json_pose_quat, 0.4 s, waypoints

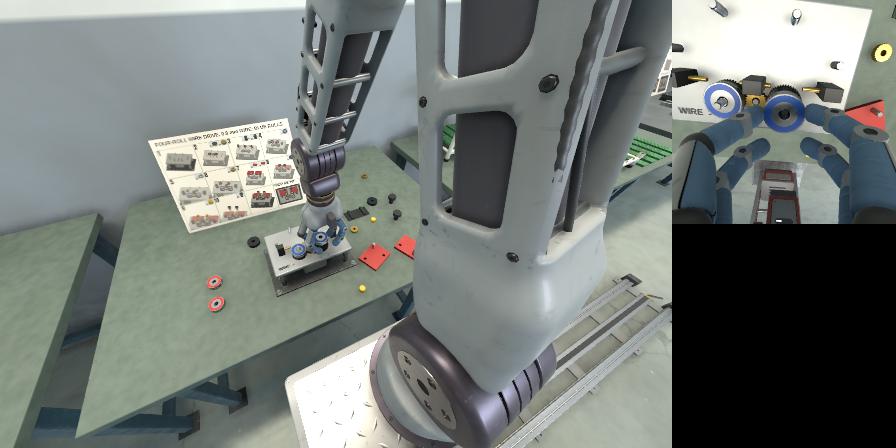R 611 40 127, 1 0 -100, 13 -99 0, 36, tips 18 -25 147, 18 27 147, -18 24 146, -18 -22 146. Base. Head -24 48. Camera 268 158 593, 61 -27 -74, -41 -91 0
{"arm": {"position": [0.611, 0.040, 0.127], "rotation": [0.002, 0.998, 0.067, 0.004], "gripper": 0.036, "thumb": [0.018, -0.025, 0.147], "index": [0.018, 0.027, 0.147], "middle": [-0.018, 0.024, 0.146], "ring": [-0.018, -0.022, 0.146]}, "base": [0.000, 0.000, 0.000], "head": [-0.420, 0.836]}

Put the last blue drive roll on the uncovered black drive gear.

{"arm": {"position": [0.611, 0.042, 0.111], "rotation": [0.000, 1.000, 0.003, 0.004], "gripper": 0.020, "thumb": [0.018, -0.018, 0.145], "index": [0.018, 0.016, 0.145], "middle": [-0.018, 0.020, 0.145], "ring": [-0.018, -0.018, 0.145]}, "head": [-0.423, 0.836]}
